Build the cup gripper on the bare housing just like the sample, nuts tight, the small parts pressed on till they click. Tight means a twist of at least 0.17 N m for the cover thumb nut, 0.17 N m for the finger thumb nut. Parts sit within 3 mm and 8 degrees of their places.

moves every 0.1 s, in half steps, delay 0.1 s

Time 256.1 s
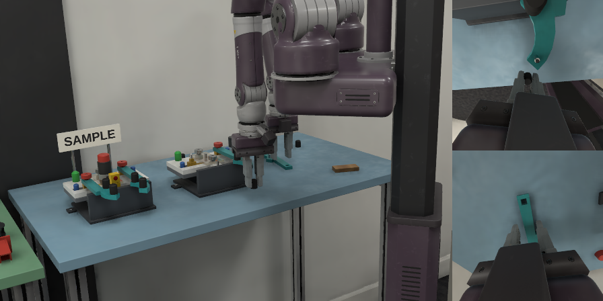C516 R530630666500600499405500469036e524504676 L506620591500600500598500520017e509494582

L492416551500526500500
L492432554500526500500
L492462545500522500500
L494496528500514500500
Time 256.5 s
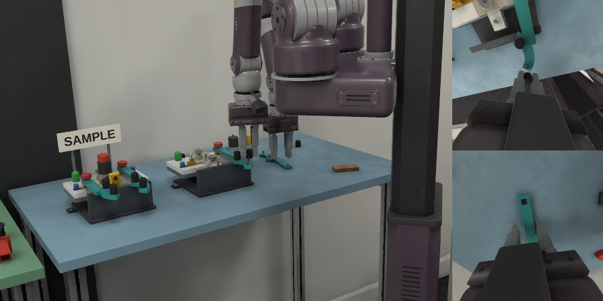C516 R530630666500600499405500469036e524504676 L504607602500600500600500503017e511483580

L499512513500506500500
hold
hold
hold
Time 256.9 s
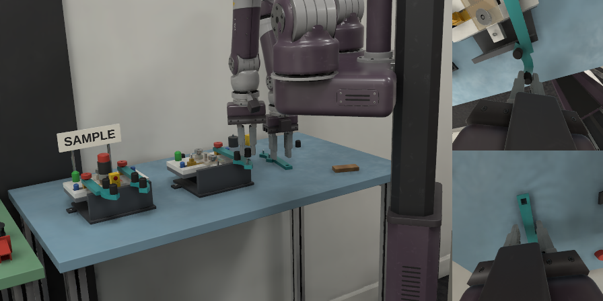C516 R530630666500600499405500469036e524504676 L504609604500600500600500500017e511485582

hold
hold
L499502496
L497506494
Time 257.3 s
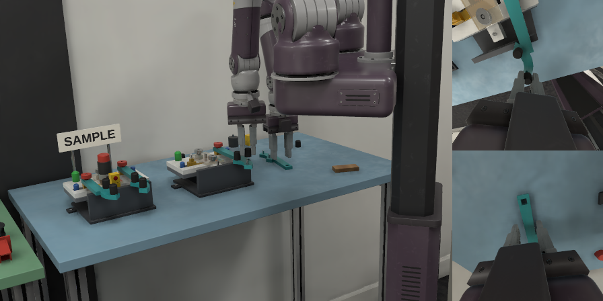C516 R530630666500600499405500469036e524504676 L504609604500600500600500500017e511485582

L499510496
L500510497
L501508499
L503508497
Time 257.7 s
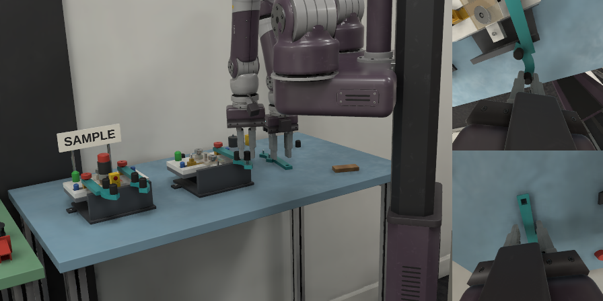C516 R530630666500600499405500469036e524504676 L503611604500600500600500500017e510487582

L503510497
L500510497
L500508497
L500508497
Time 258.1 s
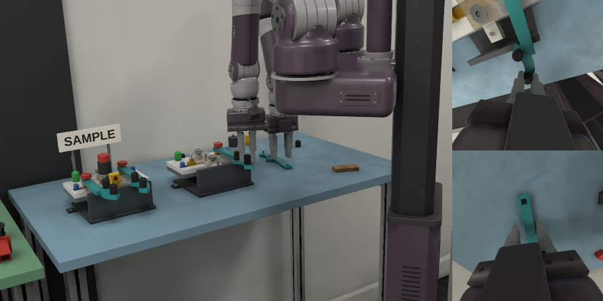C516 R530630666500600499405500469036e524504676 L503613604500600500600500500017e510489583

L501510499
L500512497
L500498497
hold
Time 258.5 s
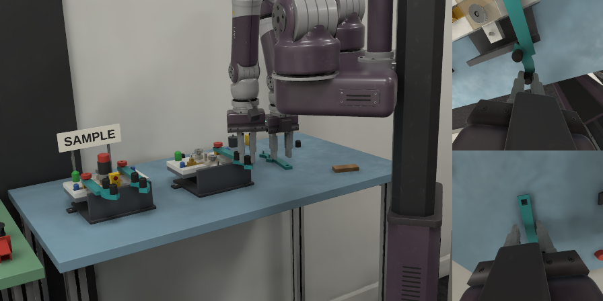C516 R530630666500600500405500469036e524504676 L503614604500600500600500500017e510490584

hold
hold
hold
hold
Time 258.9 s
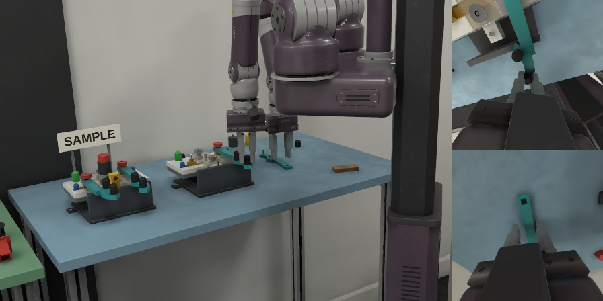C516 R530630666500600499405500469036e524504676 L503613604500600500600500500017e510489583

R499508496 L501500499
R496518496
R497518497 L503500500
R501512499
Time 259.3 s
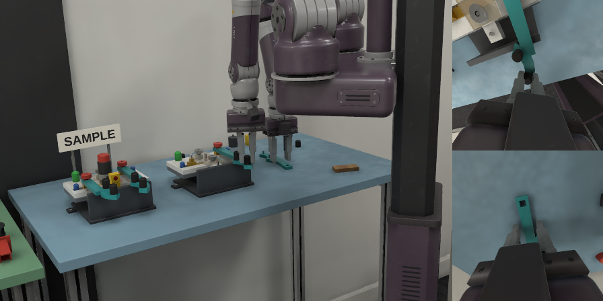C516 R529633666500600499405500469036e523506676 L503613604500600500600500500017e510489583

R503506497
R501500499501500501464 L503500497500500500515
L501500499500500500509
R500498497500500500500
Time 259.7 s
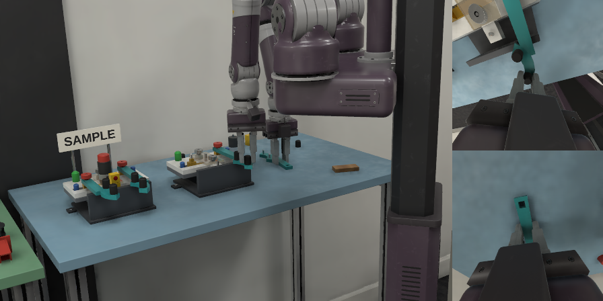C516 R529634666500600500405500469021e523508676 L503614604500600500600500500027e510490584

hold
L501498496
hold
L503494497
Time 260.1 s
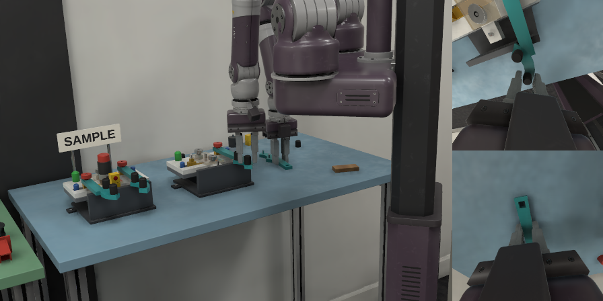C516 R529634666500600500405500469021e523508676 L503614604500600500600500500026e510490584

L501478499
R501494499 L499460493500500500534
R499478496500498500500 L484444468500498500500
R490458487500496500500 L470438436500496500500
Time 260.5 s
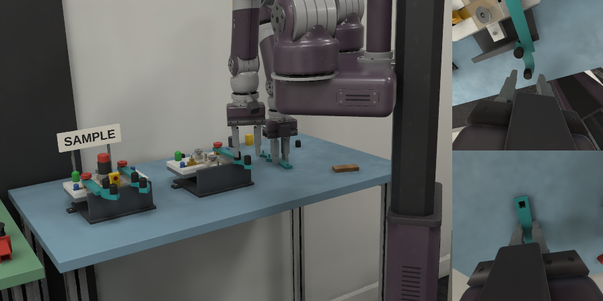C516 R529633666500600500405500469021e523508676 L503608603500600500600500500057e511486582

R469438466500494500500 L456442411500492500500
R448428445 L449452395500490500500
R431430431500512500500 L443460390499490501500
R421438424499530501500 L443466387499490501500
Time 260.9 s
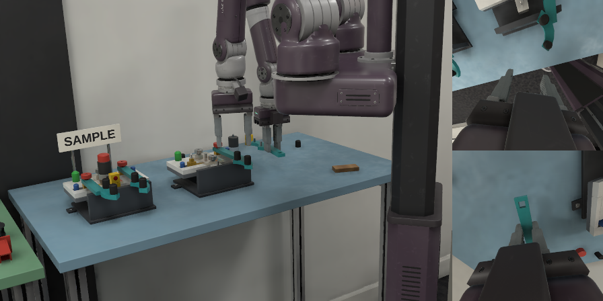C516 R522621658500600500406500467021e517496668 L494597585500600501600499506060e505474568

R422450425499550501500 L445472388497490500500
R428458428496566501500 L445478388497490500500
R432464432497578503500 L449486393497492503500
R438470438497584503500 L453496403497492503500
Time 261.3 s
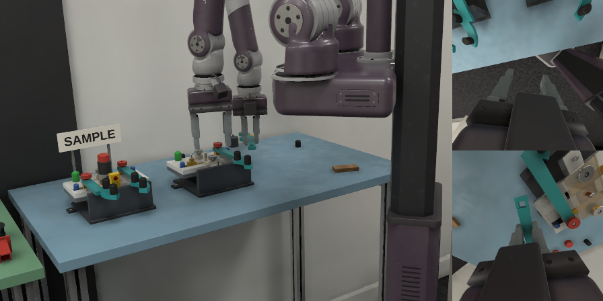C516 R506611643500600501400500506021e505485646 L482591562501600502599499513060e498467552

R442476442497588500500 L467510428496494501500
R446480446497592500500 L480518455
R449482452499596501500 L491514480497498500500
R452484455499598501500 L499504493499498501500
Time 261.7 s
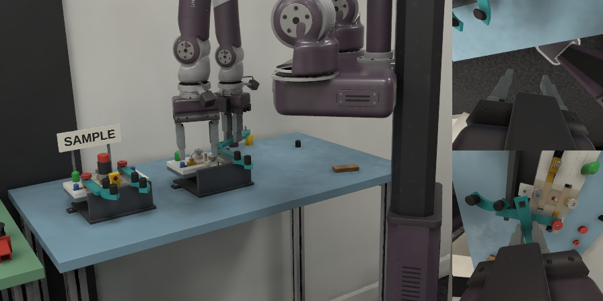C516 R494606631500600500424500565021e501480631 L475593550501600501599499516060e492468543

R453486456499600501500e487494459
R455488458497602500500e493498462
R455490461500604500500e494502463
R457496461500604500500e491506466
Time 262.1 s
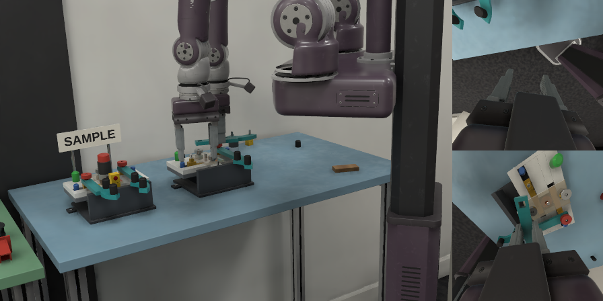C516 R484604623500600500488500599021e498478623 L475593549500600500599500517060e492468542

R460500463499606501500
R465504465499604501500
R469510469499598501500
R477516475499584501500
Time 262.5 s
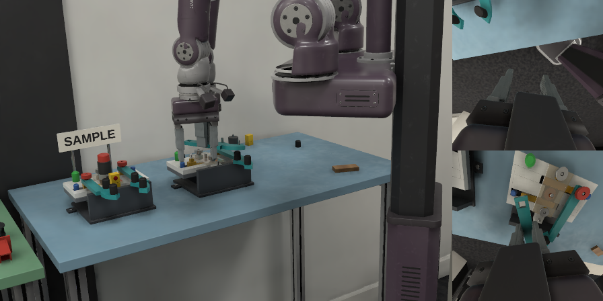C516 R475605614501600501566499575021e496481615 L475594549500600500599500517060e492468543

R484520482499562501500
R493520490499538501500
R499514496499518501500
hold
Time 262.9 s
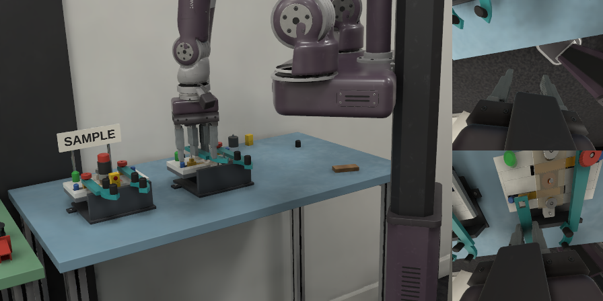C516 R473609612500600500586500551021e494485613 L475594549500600500599500517060e492468543

hold
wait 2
R501498501 L501498501
R503496503 L503498503
hold
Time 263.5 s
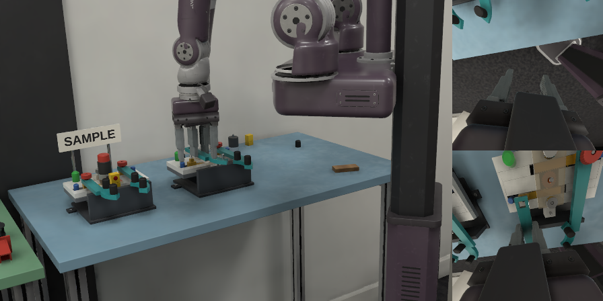C516 R473609612500600500587500550021e493485613 L475594549500600500599500517060e492468543

hold
hold
R501500501
R503504503
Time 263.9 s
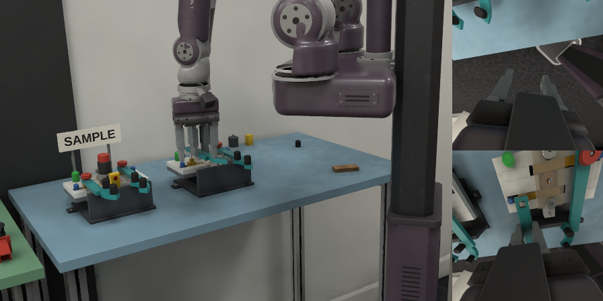C516 R473609612500600500587500550021e493485613 L475594550500600500599500517060e492468543

R503508503
R503508503
R503508503
R504508501
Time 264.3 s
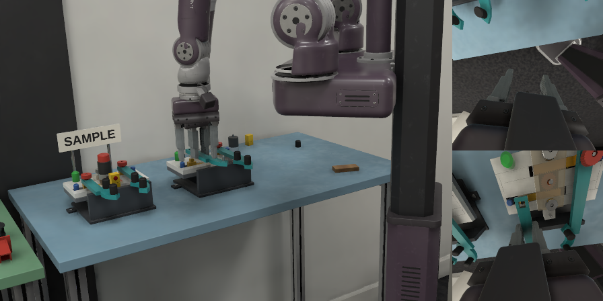C516 R473611612500600500587500550021e493487614 L475594550500600500599500517060e492468543

R504508501
R506508503
R506506503
R506504503
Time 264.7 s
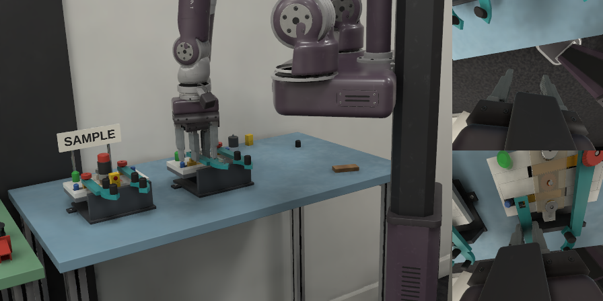C516 R474613613500600500587500550021e492488614 L475594550500600500599500517060e492468543

hold
R503500500
R500500497
hold
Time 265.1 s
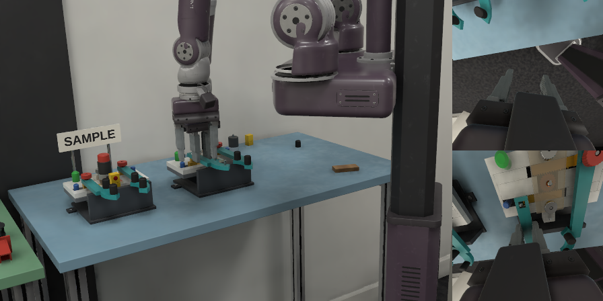C516 R474613613500600500587500550021e492489614 L475594550500600500599500517060e492468543

R499502499
R500504500
R500506500
R503506500
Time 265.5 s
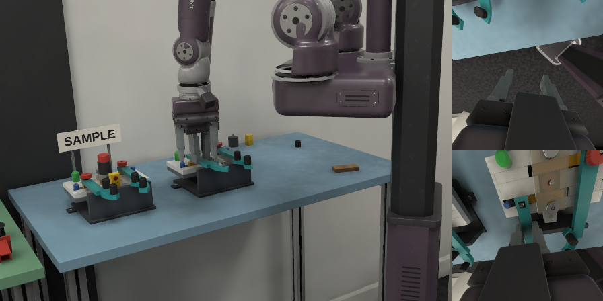C516 R473614613500600500587500550021e491490614 L475594550500600500599500517060e492468543

R503508500
R503510500
R503510500
R503498500
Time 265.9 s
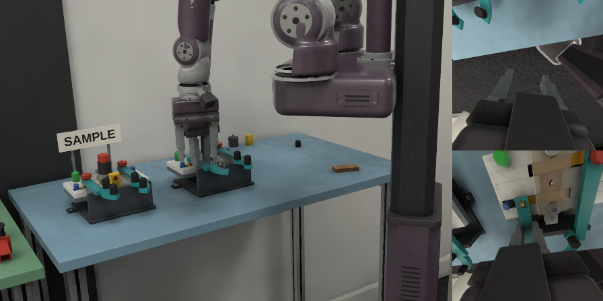C516 R473616613501600500586500550021e491492614 L475593550500600500599500517060e492468543

hold
hold
hold
hold
hold
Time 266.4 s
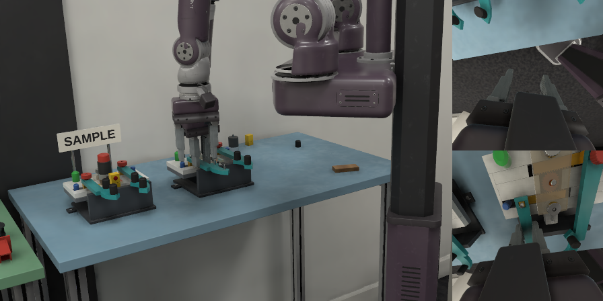C516 R473616613500600500587500550021e491491614 L475594550500600500599500517060e492468543

R501498501500500500514
R501498501501500501509
R503496500
R503478500500500500500
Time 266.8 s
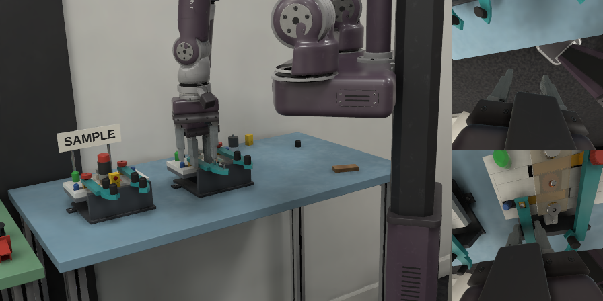C516 R473616613499600500587500550030e491491614 L475594550500600500599500517060e492468543

R504460507500500500509
R506446537500502500500
R511444571
R517462602501498499500
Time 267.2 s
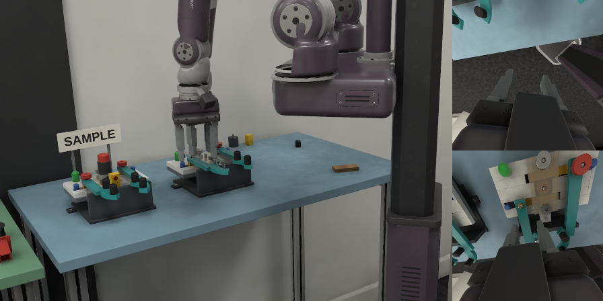C516 R474606620499600500587501549039e495482620 L475594549500600500599500517060e492468543

R520488619501490499500
R521506623501478499500
R520514622501468499500
R520522616501462499500
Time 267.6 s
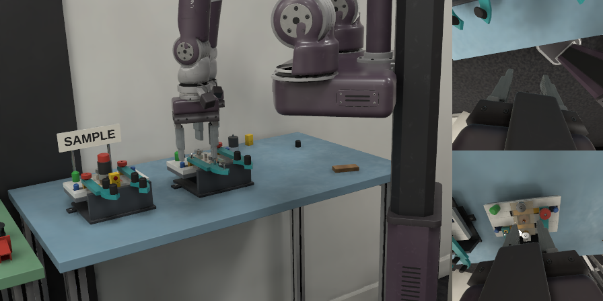C516 R478606644500600500579500561039e498482638 L475594550500600500599500517060e492468543

R520526613503456500500
R520528607503450500500
R519530603504444499500
R519534600504440499500
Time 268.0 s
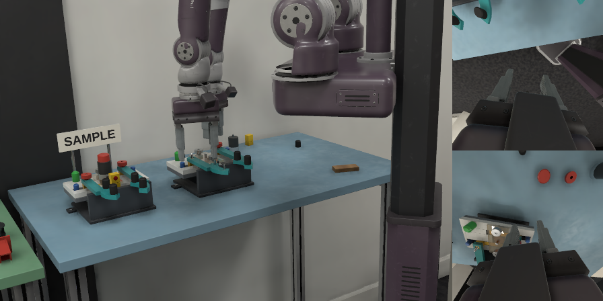C516 R481612667500600499553500585039e502489654 L475593550500600500599500517060e492468543

R516536598503438500500
R516538592503436500500
R516538586503432500500
R514540576503434500500
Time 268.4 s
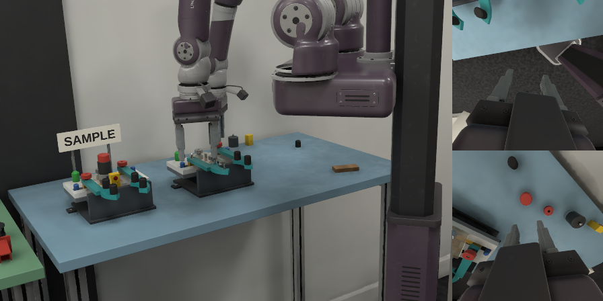C516 R484620686500600499509501600039e507500667 L475593550500600500599500517060e492468543

R511540565503440500500
R509536545503456500500
R506530525503472500500
R504518510503486500500
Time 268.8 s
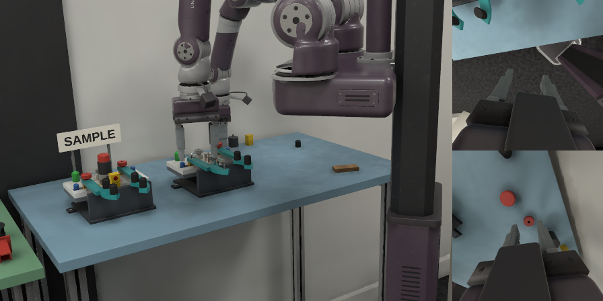C516 R485628696500600500476500597039e509509673 L475593550500600500599500517060e492468543

hold
R501498499
hold
hold
hold
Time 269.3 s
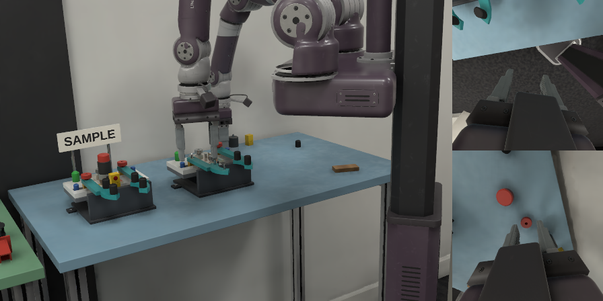C516 R485629697500600500474500597039e509510673 L475593550500600500599500517060e492468543

hold
hold
R500498497
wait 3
R500512494
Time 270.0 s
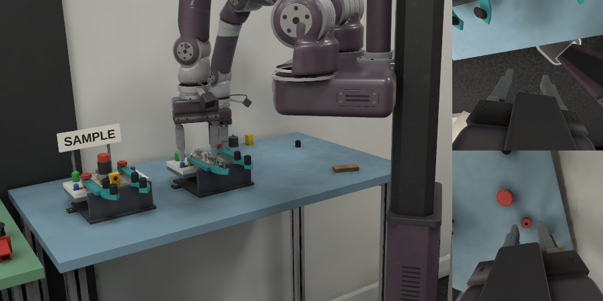C516 R485629697500600500474500597039e509510673 L475593550500600500599500517060e492468543

R497524492
R499524493
R500516497
R501508499
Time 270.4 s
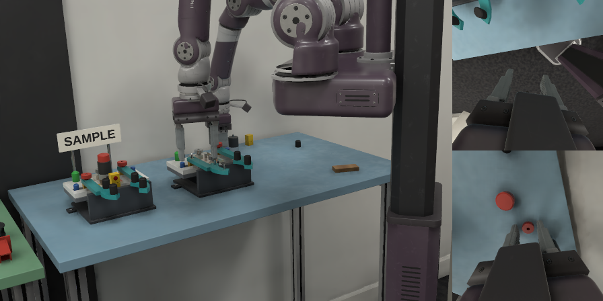C516 R485633696500600500474500597039e508514673 L475593550500600500599500517060e492468543

R501500499500500500461
hold
hold
hold
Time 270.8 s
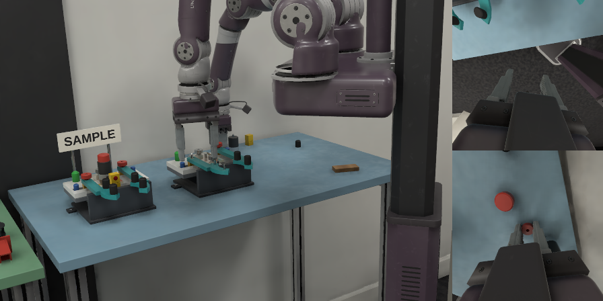C516 R485634696500600500474500597024e508515673 L475593550500600500599500517060e492468543

R501494499
R500476497500498500500
R499456490500492500500
R493438470500474500500
R489428449500456500500
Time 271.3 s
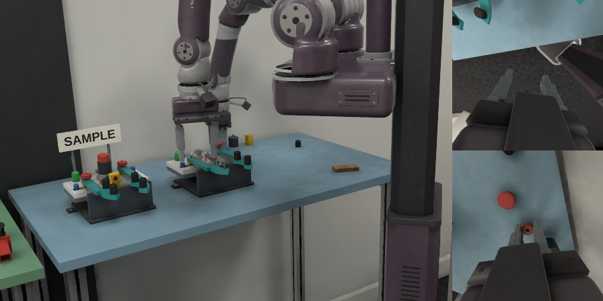C516 R485630695500600500472500596024e508511672 L475593550500600500599500517060e492468543

R483432429500438500500
R480442418499426499500
R479452411499420499500
R480462410499420499500
